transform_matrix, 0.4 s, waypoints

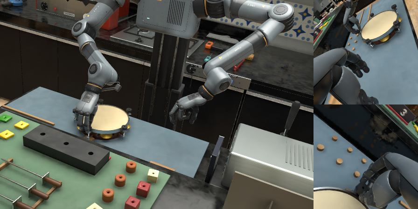R 593 -126 76, -1 1 -100, 100 -5 -1, 12, tips 12 33 124, 25 64 125, 6 57 123, -14 43 57. L 455 223 142, 0 0 -100, -45 89 1, 55, tips 16 -11 123, 27 -83 125, 6 -83 125, -13 -40 66. Base. Camera 1590 373 815, -85 -20 -48, -30 94 14
right matrix: 0.050 0.999 -0.005 0.593 0.999 -0.050 0.007 -0.126 0.007 -0.006 -1.000 0.076; gripper: 0.012; thumb: 0.012 0.033 0.124; index: 0.025 0.064 0.125; middle: 0.006 0.057 0.123; ring: -0.014 0.043 0.057
left matrix: -0.894 -0.448 -0.003 0.455 -0.448 0.894 0.004 0.223 0.001 0.005 -1.000 0.142; gripper: 0.055; thumb: 0.016 -0.011 0.123; index: 0.027 -0.083 0.125; middle: 0.006 -0.083 0.125; ring: -0.013 -0.040 0.066
base: 0.000 0.000 0.000

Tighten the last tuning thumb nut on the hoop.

right matrix: -0.054 0.999 -0.007 0.595 0.999 0.054 0.003 -0.121 0.003 -0.007 -1.000 0.077; gripper: 0.013; thumb: 0.013 0.031 0.124; index: 0.025 0.065 0.125; middle: 0.006 0.058 0.123; ring: -0.013 0.043 0.057
left matrix: -0.894 -0.448 -0.004 0.455 -0.448 0.894 0.003 0.223 0.002 0.005 -1.000 0.141; gripper: 0.056; thumb: 0.017 -0.011 0.123; ring: -0.013 -0.041 0.066
